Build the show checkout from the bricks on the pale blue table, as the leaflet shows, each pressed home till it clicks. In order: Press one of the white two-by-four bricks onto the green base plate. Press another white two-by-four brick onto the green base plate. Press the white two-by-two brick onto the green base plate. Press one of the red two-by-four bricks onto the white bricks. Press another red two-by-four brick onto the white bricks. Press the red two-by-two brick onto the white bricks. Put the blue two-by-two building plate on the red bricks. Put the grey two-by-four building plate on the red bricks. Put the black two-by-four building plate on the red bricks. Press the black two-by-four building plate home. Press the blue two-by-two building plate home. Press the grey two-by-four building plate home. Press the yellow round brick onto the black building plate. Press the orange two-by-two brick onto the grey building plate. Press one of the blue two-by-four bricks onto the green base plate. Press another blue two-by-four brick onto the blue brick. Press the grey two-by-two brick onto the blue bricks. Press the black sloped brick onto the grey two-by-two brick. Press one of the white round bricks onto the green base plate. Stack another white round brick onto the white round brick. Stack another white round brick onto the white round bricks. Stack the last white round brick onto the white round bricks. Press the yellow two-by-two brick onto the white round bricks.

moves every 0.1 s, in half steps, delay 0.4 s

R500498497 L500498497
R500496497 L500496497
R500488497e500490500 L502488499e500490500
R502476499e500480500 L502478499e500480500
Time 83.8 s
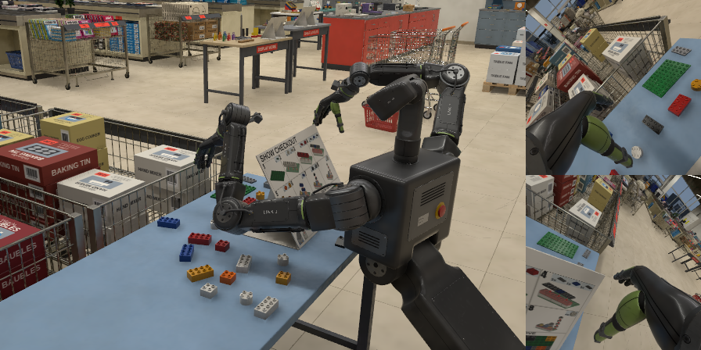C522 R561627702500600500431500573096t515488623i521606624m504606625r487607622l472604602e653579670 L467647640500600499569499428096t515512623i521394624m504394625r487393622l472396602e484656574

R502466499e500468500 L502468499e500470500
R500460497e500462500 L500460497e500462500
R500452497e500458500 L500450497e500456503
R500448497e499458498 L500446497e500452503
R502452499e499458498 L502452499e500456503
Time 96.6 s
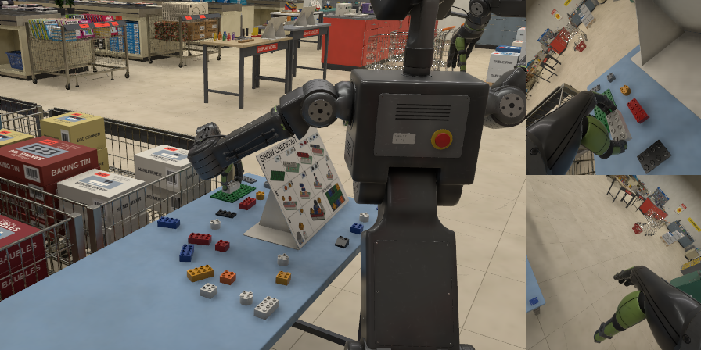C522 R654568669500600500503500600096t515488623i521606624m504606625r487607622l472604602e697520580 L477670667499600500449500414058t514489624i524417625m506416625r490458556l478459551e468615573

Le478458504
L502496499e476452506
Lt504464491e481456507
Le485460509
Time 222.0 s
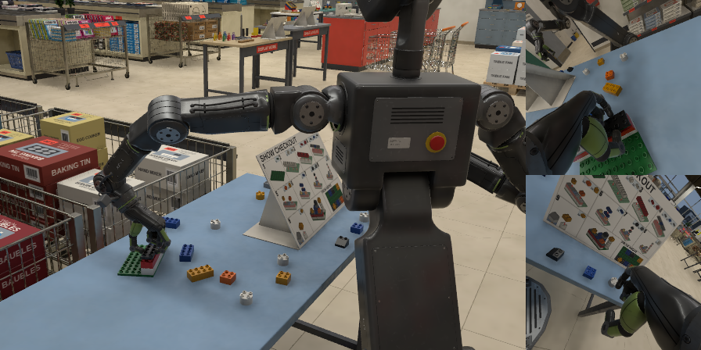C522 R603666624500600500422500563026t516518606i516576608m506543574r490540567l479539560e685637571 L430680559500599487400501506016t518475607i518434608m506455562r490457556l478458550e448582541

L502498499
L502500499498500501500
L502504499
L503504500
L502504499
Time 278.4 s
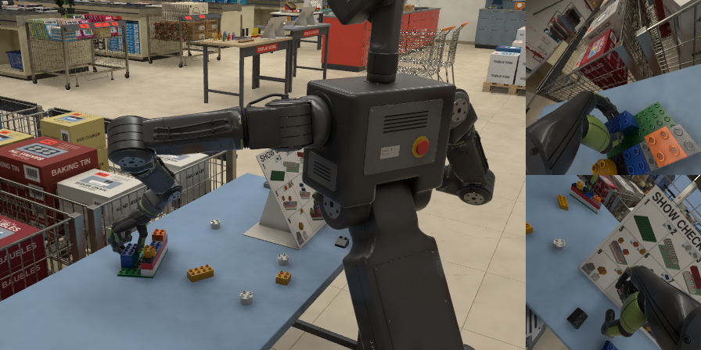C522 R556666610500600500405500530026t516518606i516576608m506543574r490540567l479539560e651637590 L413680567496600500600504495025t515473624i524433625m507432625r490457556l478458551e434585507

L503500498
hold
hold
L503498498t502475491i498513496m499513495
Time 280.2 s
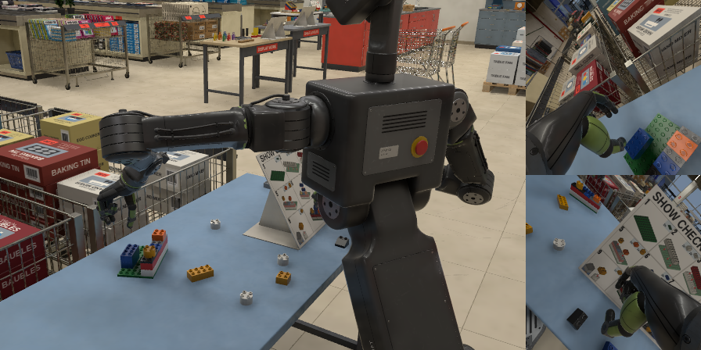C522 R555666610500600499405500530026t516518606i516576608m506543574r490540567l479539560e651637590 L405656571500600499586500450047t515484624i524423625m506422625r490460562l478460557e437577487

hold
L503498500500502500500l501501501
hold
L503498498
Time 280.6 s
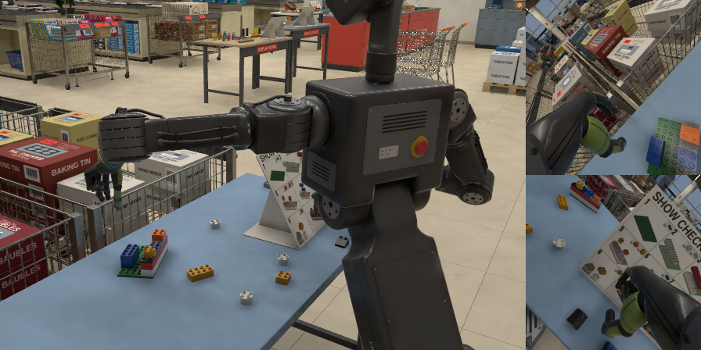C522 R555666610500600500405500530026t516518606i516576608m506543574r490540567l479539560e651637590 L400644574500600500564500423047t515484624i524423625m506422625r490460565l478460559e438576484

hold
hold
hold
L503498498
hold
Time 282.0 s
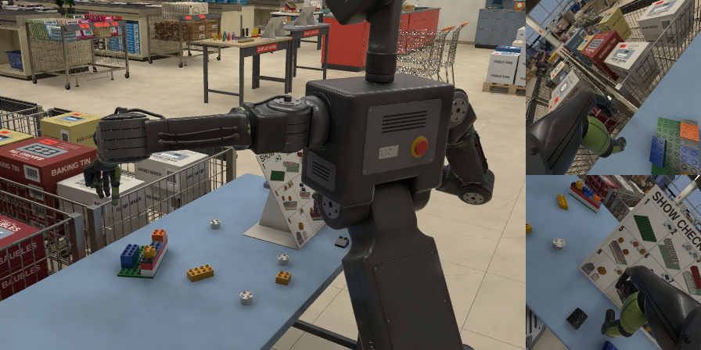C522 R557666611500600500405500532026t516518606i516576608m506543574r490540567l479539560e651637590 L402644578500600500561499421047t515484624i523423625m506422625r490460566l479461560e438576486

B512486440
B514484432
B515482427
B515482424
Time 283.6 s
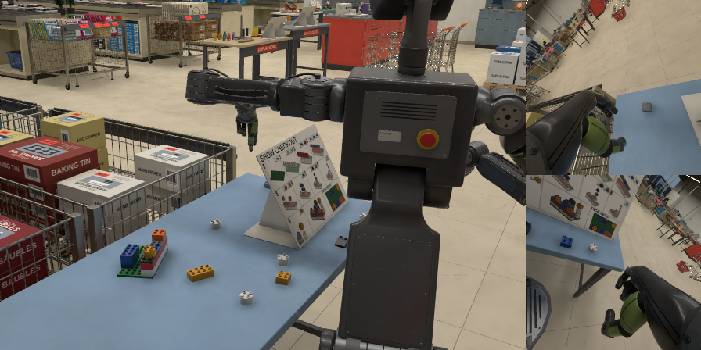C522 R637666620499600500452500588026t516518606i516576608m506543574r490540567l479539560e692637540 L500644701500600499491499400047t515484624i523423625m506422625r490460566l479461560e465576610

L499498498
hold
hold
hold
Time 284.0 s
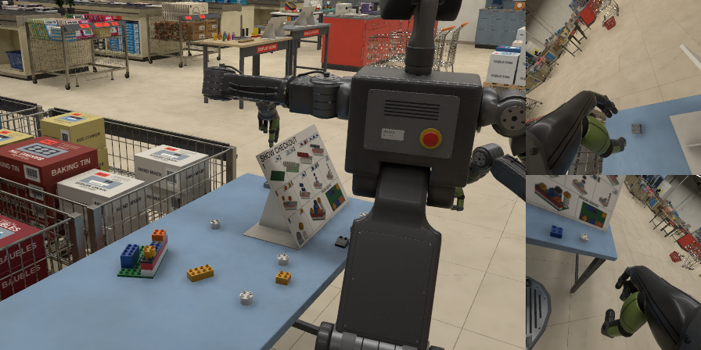C522 R644666618499600500458500591026t516518606i516576608m506543574r490540567l479539560e693637534 L513644708499600499485499401047t515484624i523423625m506422625r490460566l479461560e471576619

hold
L502524503500510500500
L499554508500522500500
L497584515500532500500
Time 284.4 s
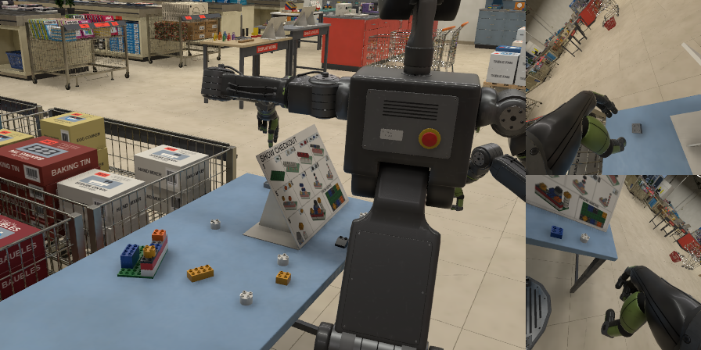C522 R643666618500600500458500591026t516518606i516576608m506543574r490540567l479539560e693637535 L512644708500600499485499401047t515484624i523423625m506422625r490460566l479461560e471576619

L496600521500538500500
L497598522503536500500
L496588521503532500500e534554537
L497572515503528500500e528566524
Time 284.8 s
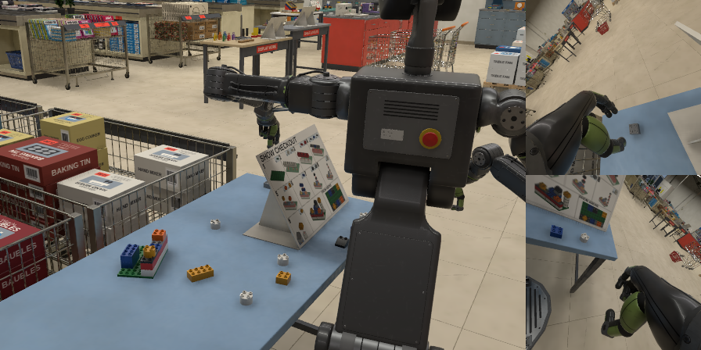C522 R643666618500600500458500591026t516518606i516576608m506543574r490540567l479539560e693637535 L512658711500600499467499406047t515484624i523423625m506422625r490460566l479461560e474577624

L499558508501524502500e526558518
L499532506501514502500
L501510502502506499500
hold
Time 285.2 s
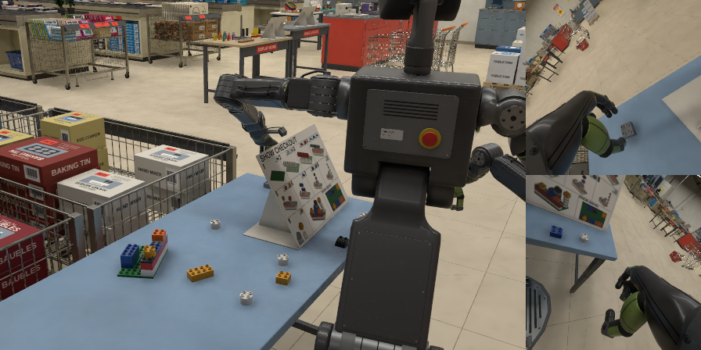C522 R643666618500600500458500591026t516518606i516576608m506543574r490540567l479539560e693637535 L511675715499600499449499414047t515484624i523423625m506422625r490460566l479461560e481587632

hold
hold
hold
hold
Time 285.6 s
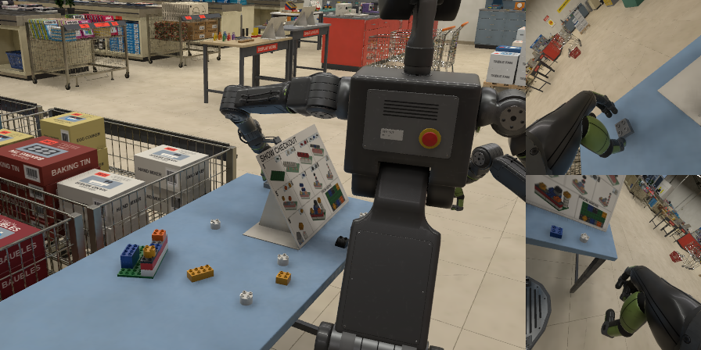C522 R643666618500600500458500591026t516518606i516576608m506543574r490540567l479539560e693637535 L511680716500600500443500418047t515484624i523423625m506422625r490460566l479461560e483592633

L502496499
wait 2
L500508497500500503500
L500522497
L500528497
L500526497
L500516497
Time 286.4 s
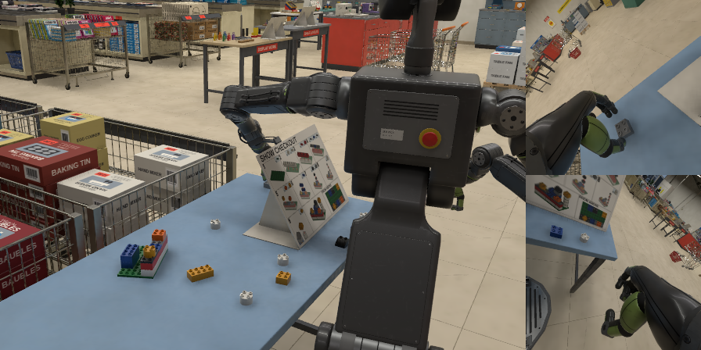C522 R643666618500600500458500591026t516518606i516576608m506543574r490540567l479539560e693637535 L511681716499600500443499418047t515484624i523423625m506422625r490460566l479461560e484592634

hold
hold
hold
L502498499t500488500i500511500m500512500
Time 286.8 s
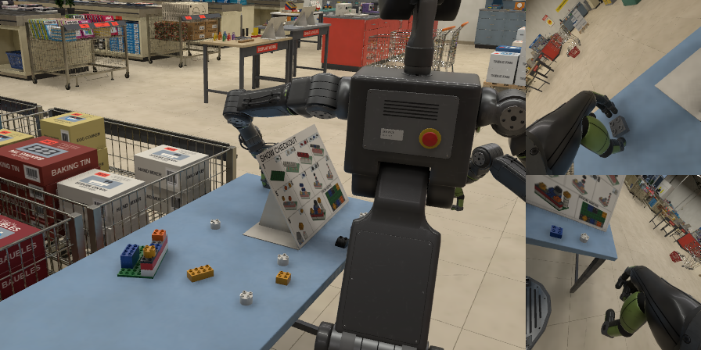C522 R643666618500600500458500591026t516518606i516576608m506543574r490540567l479539560e693637535 L511686716499600500443499418047t515484624i523423625m506422625r490460566l479461560e486596635

L502500499
Lt500489500i500511500m500512500
Lt500494500i500501500m500502500
Lt501491498i500504499m500504498r500500499l500500499
L499496496t502480494i499509497m500509496r500500497l500500497
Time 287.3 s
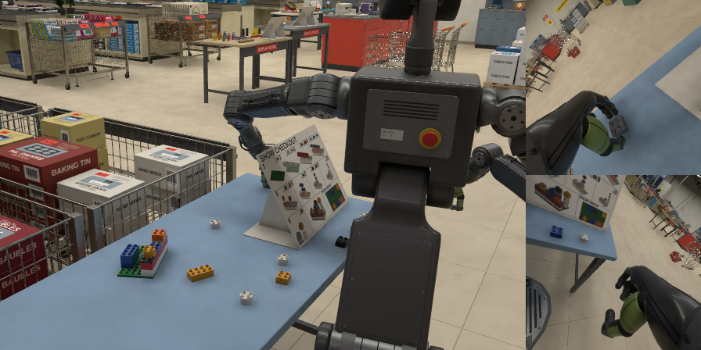C522 R643666618500600500458500591026t516518606i516576608m506543574r490540567l479539560e693637535 L511686716499600500443499418031t515476624i523431625m506431625r490460566l479461560e486596635

L492478496t503472490i498514496m499514494l501500497
L478454497r500500497
L459430493500502500500t502472490i498516495m499516494r500500497l501499497
L447420490499506498500
L443424491500506497500r500500497l500500498
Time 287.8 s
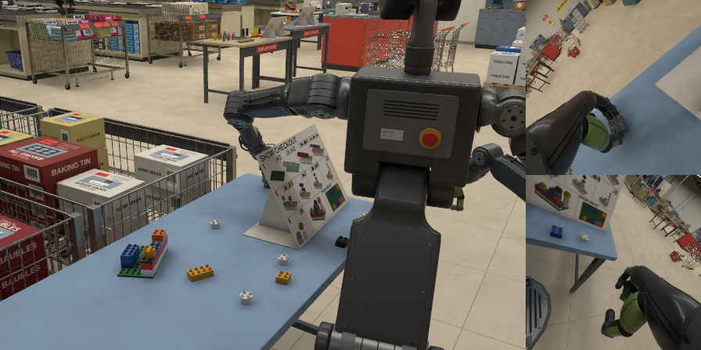C522 R643666618500600500458500591026t516518606i516576608m506543574r490540567l479539560e693637535 L511686716499600500443499418027t516474624i524432625m507432625r490460564l479461558e485595634

L444438493502504499500r500500497l500500498
L464478495
L483516498500502500500
L498522497r499499498l500499498
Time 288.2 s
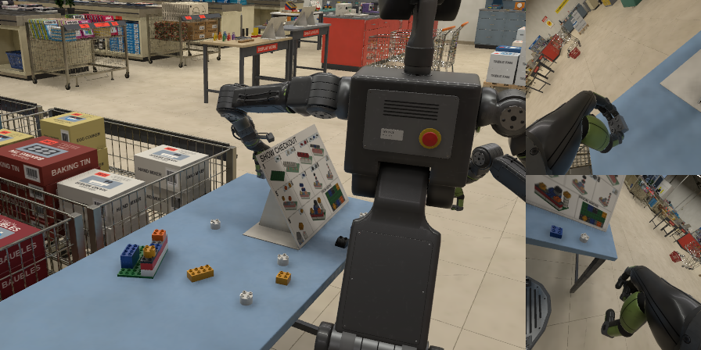C522 R643666618500600500458500591026t516518606i516576608m506543574r490540567l479539560e693637535 L501672715499600500441499419026t515474624i523433625m506433625r490460561l479460555e478588629

hold
L502498499
Lr500498499l500499499
hold
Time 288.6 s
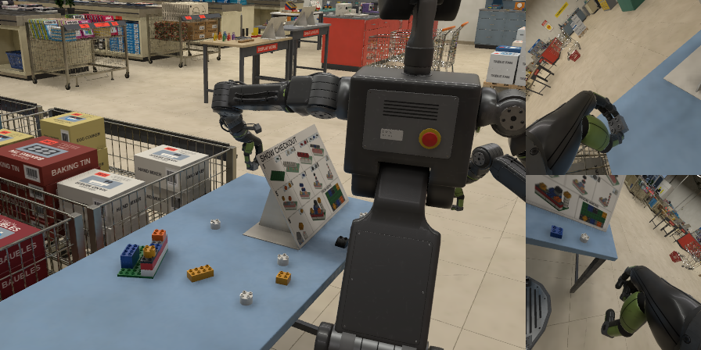C522 R643666618500600500458500591026t516518606i516576608m506543574r490540567l479539560e693637535 L494670714499600500439500421026t515474624i523433625m506433625r490460558l479460552e478589628

B500500501
B496501507
B489503519
B481505534
B474506547
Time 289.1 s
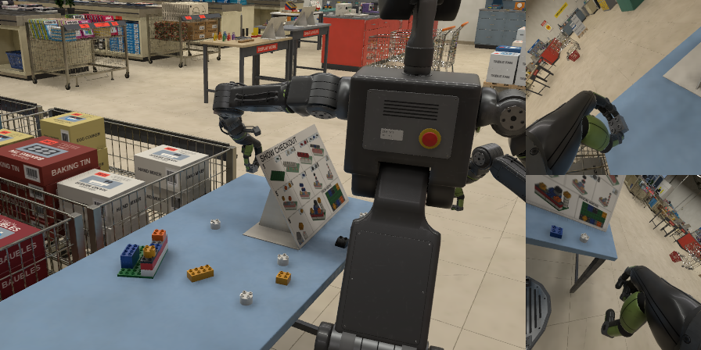C522 R643666618500600500458500591026t516518606i516576608m506543574r490540567l479539560e693637535 L494670714499600500439500420026t515474624i523433625m506433625r490458556l478459551e478589628

B468507557
B463508566
B460509571
B458509574
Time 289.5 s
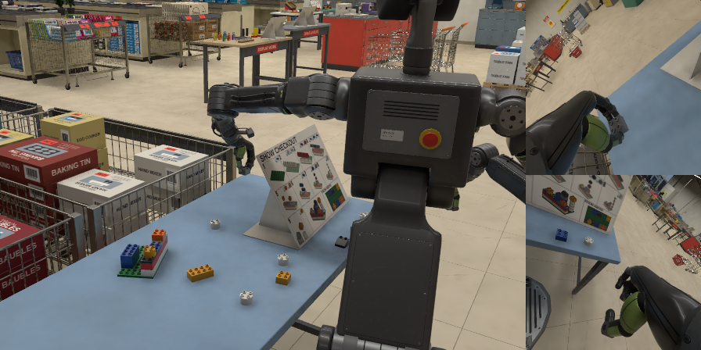C522 R636667617499600500451500587026t516518606i516576608m506543574r490540567l479539560e690637537 L480670702499600500445499416026t515474624i523433625m506433625r490458556l478459551e468589611

B458509575
B460508573
B463508567
B467507559
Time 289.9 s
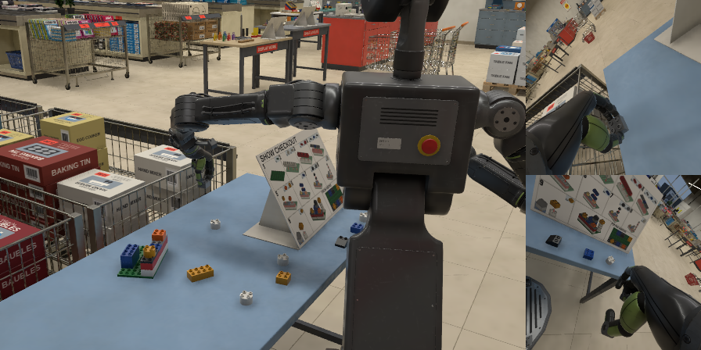C522 R614666610500600500435500576026t516518606i516576608m506543574r490540567l479539560e683637544 L445670663499600500463500407026t515474624i523433625m506433625r490458556l478459551e450589570

B473506548
B480505537
B488503522
B495501508
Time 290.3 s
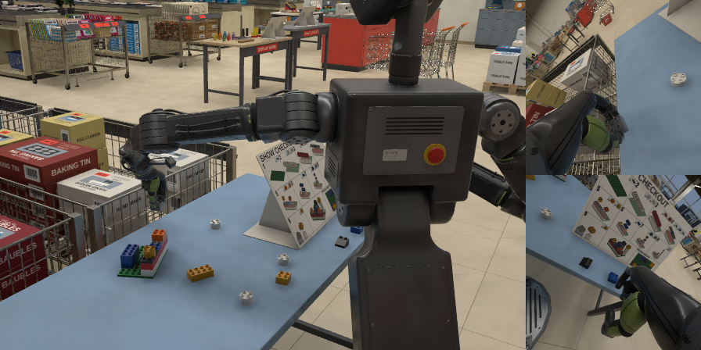C522 R593666599500600500420500561026t516518606i516576608m506543574r490540567l479539560e676637549 L417670615499600500483500401026t515474624i523433625m506433625r490458556l478459551e442589527

hold
hold
hold
hold
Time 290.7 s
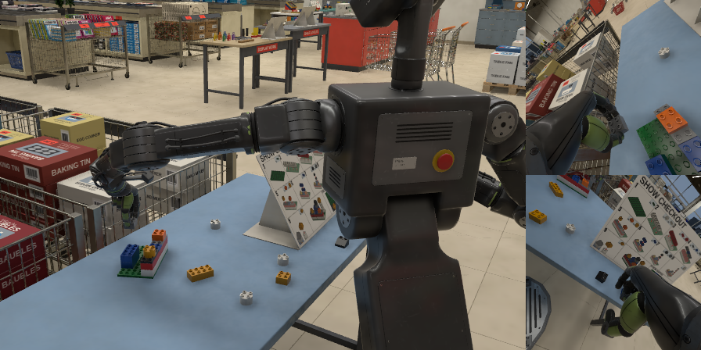C522 R585666592500600500415500553026t516518606i516576608m506543574r490540567l479539560e673637550 L408670591499600500493500400026t515474624i523433625m506433625r490458556l478459551e441589511

hold
hold
hold
hold
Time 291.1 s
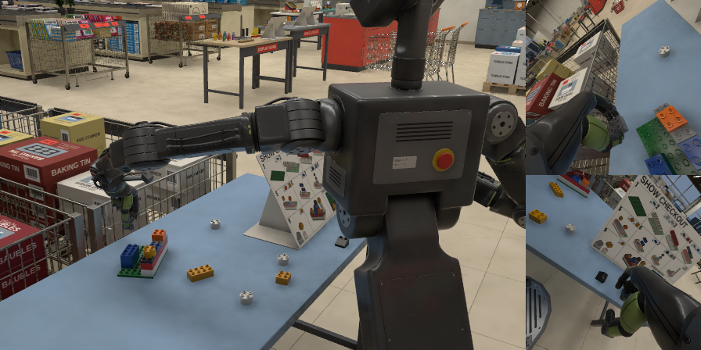C522 R585667593500600499415500553026t516518606i516576608m506543574r490540567l479539560e673637550 L408670593499600500492500400026t515474624i523433625m506433625r490458556l478459551e441589512

L509496473
L517496444
L522496420t501472490
L526498416
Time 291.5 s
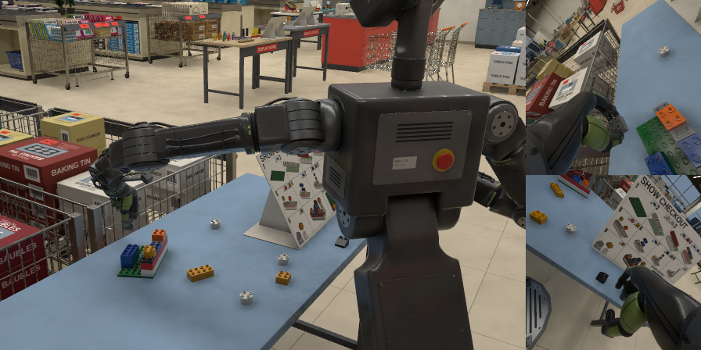C522 R585666593500600500415500553026t516518606i516576608m506543574r490540567l479539560e673637550 L408670592499600500492500400026t515474624i523433625m506433625r490458556l478459551e441589512

L522506430
L516514455499502498500
L508510478
hold
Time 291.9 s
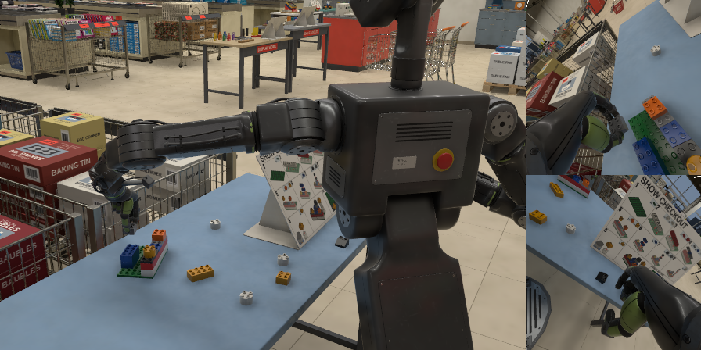C522 R585666593500600500415500553026t516518606i516576608m506543574r490540567l479539560e673637550 L412670578499600500493500400026t515474624i523433625m506433625r490458556l478459551e441582498

hold
hold
L500500500
L501502502
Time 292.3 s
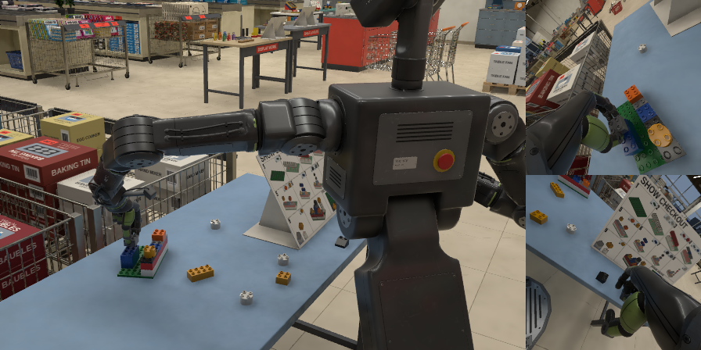C522 R585666593500600500415500553026t516518606i516576608m506543574r490540567l479539560e673637550 L414672572500600499492499400026t514474624i523433625m506433625r490458556l478459551e441581495

L501502502
L501502502
hold
hold
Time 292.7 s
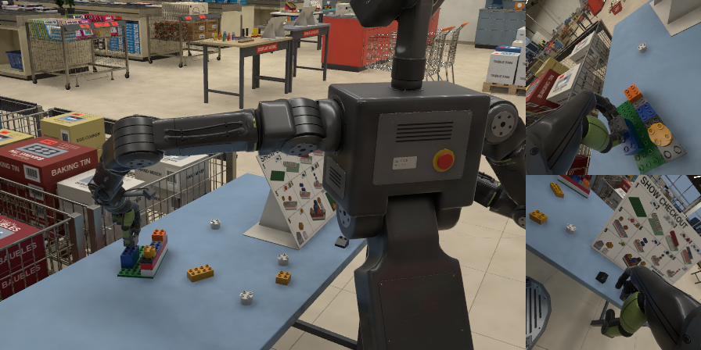C522 R585666593500600500415500553026t516518606i516576608m506543574r490540567l479539560e673637550 L414673572500600499492499400026t514474624i523433625m506433625r490458556l478459551e441581495

hold
L503498498498498501500
L505498496
L503500498
hold
